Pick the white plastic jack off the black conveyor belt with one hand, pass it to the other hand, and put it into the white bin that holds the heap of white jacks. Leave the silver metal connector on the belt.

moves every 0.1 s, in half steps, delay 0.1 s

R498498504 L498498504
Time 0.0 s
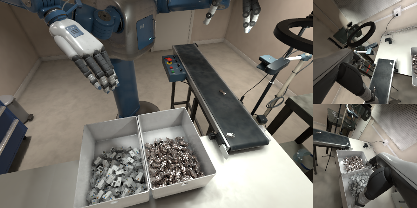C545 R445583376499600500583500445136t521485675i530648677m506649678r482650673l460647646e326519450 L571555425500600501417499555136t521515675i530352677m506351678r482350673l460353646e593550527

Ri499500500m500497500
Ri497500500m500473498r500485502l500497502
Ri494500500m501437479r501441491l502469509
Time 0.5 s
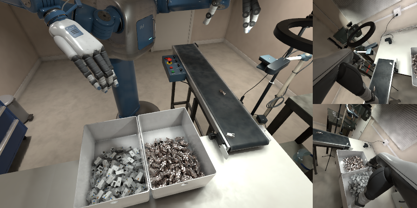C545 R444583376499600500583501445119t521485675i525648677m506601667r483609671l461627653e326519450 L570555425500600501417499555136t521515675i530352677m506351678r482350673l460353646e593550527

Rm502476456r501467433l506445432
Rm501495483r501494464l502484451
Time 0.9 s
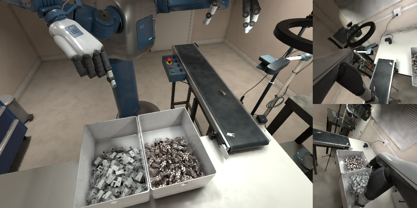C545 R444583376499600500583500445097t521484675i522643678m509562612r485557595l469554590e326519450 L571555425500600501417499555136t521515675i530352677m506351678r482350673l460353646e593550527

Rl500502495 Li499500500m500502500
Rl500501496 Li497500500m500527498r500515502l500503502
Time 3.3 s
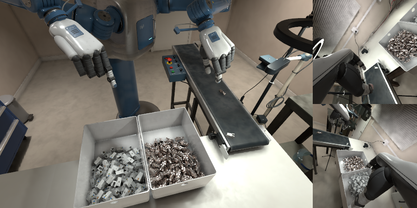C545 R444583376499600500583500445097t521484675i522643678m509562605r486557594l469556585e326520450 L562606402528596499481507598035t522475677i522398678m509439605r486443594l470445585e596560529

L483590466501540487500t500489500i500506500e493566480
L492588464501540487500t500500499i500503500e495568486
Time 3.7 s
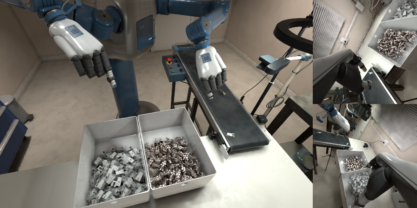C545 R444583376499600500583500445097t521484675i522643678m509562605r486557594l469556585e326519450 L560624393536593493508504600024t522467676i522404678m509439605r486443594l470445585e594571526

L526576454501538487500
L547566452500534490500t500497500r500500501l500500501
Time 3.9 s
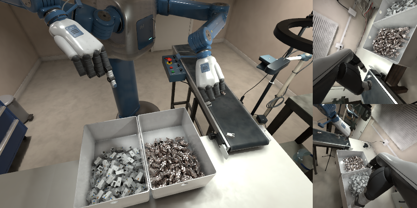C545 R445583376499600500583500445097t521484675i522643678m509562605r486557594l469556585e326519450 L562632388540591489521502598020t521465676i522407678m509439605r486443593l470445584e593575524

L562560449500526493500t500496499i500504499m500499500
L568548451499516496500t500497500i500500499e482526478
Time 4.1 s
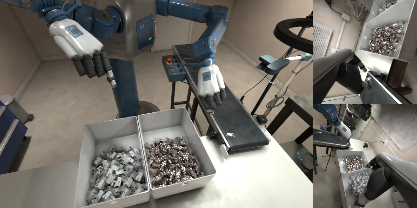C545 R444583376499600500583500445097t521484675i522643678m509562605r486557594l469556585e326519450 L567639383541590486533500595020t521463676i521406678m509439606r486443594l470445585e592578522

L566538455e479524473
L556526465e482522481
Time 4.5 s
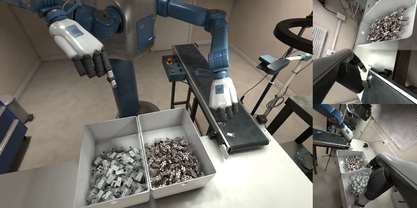C545 R445583376499600500583501445097t521484675i522643678m509562605r486557594l469556585e326519450 L580647374541590485537499593018t521461677i522406677m509438606r486443594l469445585e588581518

hold
hold
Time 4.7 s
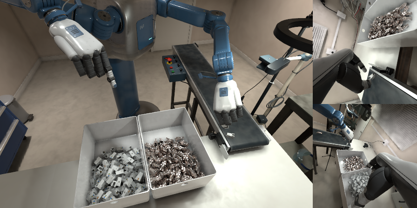C545 R444583376499600500583500445097t521484675i522643678m509562605r486557594l469556585e326520450 L582648372541590484537499593018t521461677i522406678m509438605r486443594l469445585e588582518

L498498504
hold
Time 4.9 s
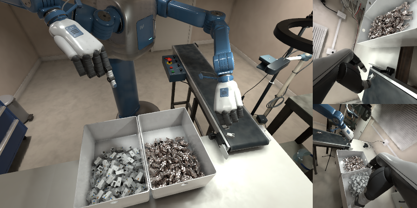C545 R444583376499600500583500445097t521484675i522643678m509562605r486557594l469556585e326520450 L582647372542589484537500593018t521461677i522406678m509438605r486443594l469445585e588582518

hold
hold
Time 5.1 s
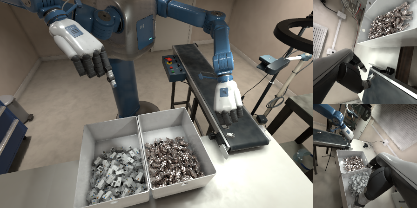C545 R444583376499600500583500445097t521484675i522643678m509562605r486557594l469556585e326520450 L582648372542589484537500593018t521461677i522406678m509438605r486443594l469445585e588582518

L498496504
hold
L499494506
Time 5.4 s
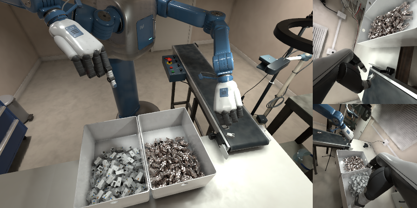C545 R444583376499600500583501445097t521484675i522643678m509562605r486557594l469556585e326520450 L582648372542589484537500593018t521461677i522406678m509438605r486443594l469445585e588582518

hold
hold
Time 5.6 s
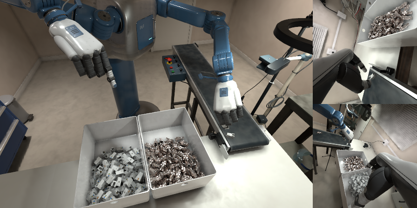C545 R444583376499600500583500445097t521484675i522643678m509562605r486557594l469556585e326520450 L582647373542589484537500593018t521461677i522406678m509438605r486443594l469445585e588582518

hold
L504512492499502498500
L509526481
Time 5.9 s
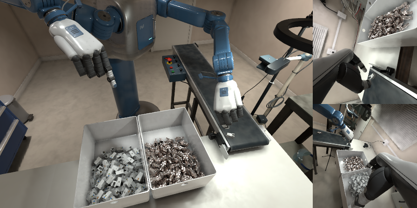C545 R444583376499600500583500445097t521484675i522643678m509562605r486557594l469556585e326520450 L583648372542589483537500593018t521461677i522406678m509438605r486443594l469445585e588582518

L516548471
L523556467497502500500t500498500i499503500
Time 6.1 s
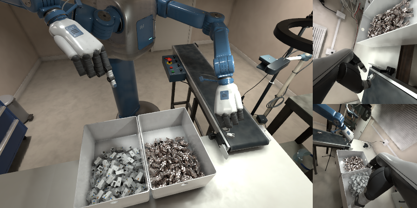C545 R444583376499600500583500445097t521484675i522643678m509562605r486557594l469556585e326519450 L584652369542589483538499593018t521461677i522406678m509438605r486443594l469445585e585585515

L521552478t500495500i500506500
L517536490i500507500
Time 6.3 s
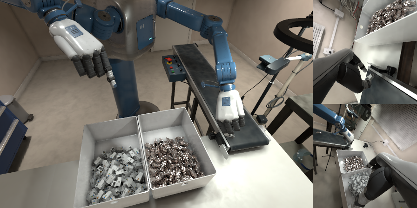C545 R444583376499600500583501445097t521484675i522643678m509562605r486557594l469556585e326519450 L587659366542589483538500592015t521459677i521408679m509438605r486443594l469445585e582589512

L509516499t500495500i501507500
L506508501t500496500i501507500
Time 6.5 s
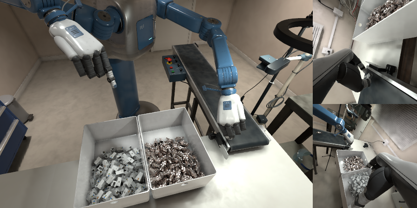C545 R445583376499600500583501445097t521484675i522643678m509562605r486557594l469556585e326519450 L588661365542589483538500592009t521456677i522413679m509438605r486443594l469445585e582591512

L502504503t500496500i501507500
L502504503t500496500i501507500
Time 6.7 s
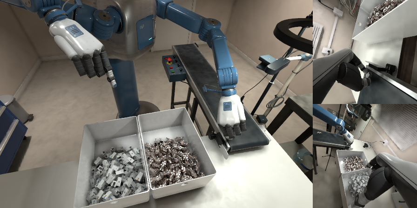C545 R444583376499600500583500445097t521484675i522643678m509562605r486557594l469556585e326520450 L588662365542589482539500592005t521454677i523417679m509438605r486443594l469445585e581591512

L501502502t500500499i500503499
L501500502t501494498i501508497m500500499r500499499l501500499
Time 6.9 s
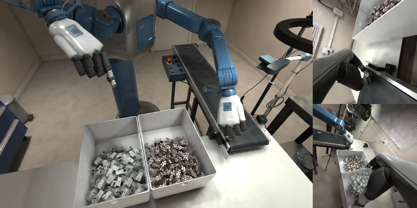C545 R444583376499600500583500445097t521484675i522643678m509562605r486557594l469556585e326520450 L588662365542589482539500592004t521454677i523419679m509438605r486443594l469445585e581592512

Lt501487496i502513495m500501495r500500496l501499496
Lt502481495i503517494
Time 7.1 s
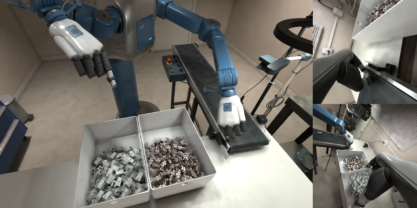C545 R444583376499600500583501445097t521484675i522643678m509562605r486557594l469556585e326520450 L588663365542589482539500592003t521453676i523420678m509438604r486443593l470444583e581592512

Lm500500495r500500496l501499496
Lm500500495r500500496l501499496
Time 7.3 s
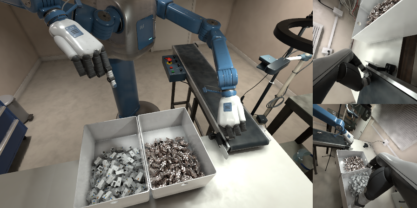C545 R444583376499600500583501445097t521484675i522643678m509562605r486557594l469556585e326520450 L588663365542589482539501592002t521452676i523420678m509438600r486443590l470444581e581592512

Li503517494r500500496
R509498496503500498500t500503501i499498500e504514468 L500494503m500500496r500499496l500499497
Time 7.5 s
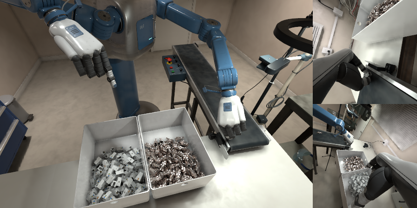C545 R444583376499600500583500445097t521484675i522643678m509562605r486557594l469556585e326520450 L588663365542589482539501592002t521452676i523420678m509438597r486443587l470443578e581592512

R523500481509498496500t500506501i499495500e508540428 L498486504m500500496r500499496l500499497
R543504460519494492500t500510502i500493500e521556387 L492468503e497480492
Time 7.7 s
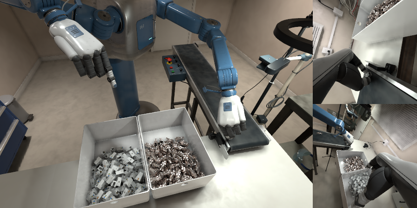C545 R447583375501600503583501445091t522487676i521636680m509562605r486557594l469556585e326523445 L588662365542589482539501592002t521452676i524420678m509438595r486442585l470442577e581591512

R560508440526492489500t500511500i500495498 L482448498m500500496r499499496l500499497e499466491
R572510432531490485500t500511500 L460430496
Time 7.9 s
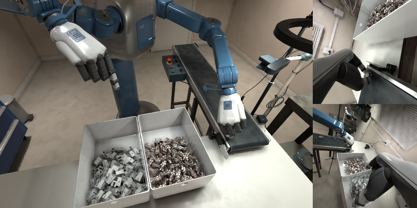C545 R453584369505599512585502447082t522494677i521633679m509562605r486557594l469556585e329529432 L587657365542589482539501592002t521452676i524420678m509438593r486442583l470442575e582588512

R576510431531490485500t500510500i500495499 L437428494m500499497r499499497l500499497
R575508432531492485500t500510500i500493500 L420428495491498504500
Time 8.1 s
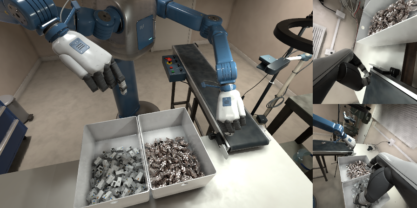C545 R461585362509597524587504451074t522501677i521631678m509562605r486557594l469556585e335535419 L582650363542589482539501592002t521452676i524420678m509438591r486442581l469441573e582584511

R575508432531492485500t500511500i500490500 L413434498479496508500m500498498r500498499
R574510435531492485500t500511500i500490500 L416442503469494512500
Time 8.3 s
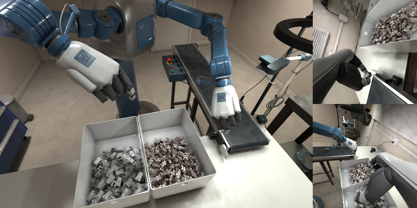C545 R468586355512593535589506454064t522507677i521624678m509562605r486557594l469556585e342542406 L573644362541588476537508593002t521452676i524420678m509437590r486441580l469441572e584582513

R575510437528492485500t500511500i500490500 L417448500465496513500
R572512436527492486500t500510500i500489500 L421452500466496512500r499498499
